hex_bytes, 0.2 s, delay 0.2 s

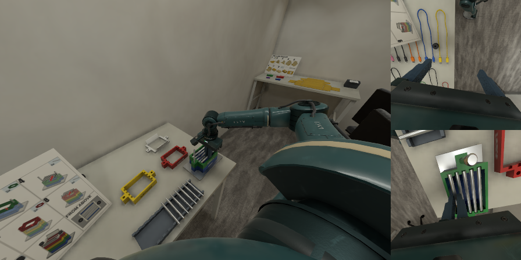R 64 494 444, 0 100 1, -74 0 67, 7. L -431 353 -274, 0 100 0, 58 0 -81, 110. Base. Head -36 37. Camera 581, 0 61 80, 100 0 0

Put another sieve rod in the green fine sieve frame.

8038008087F67FA7F8FFF800800800800800800000800800800800800
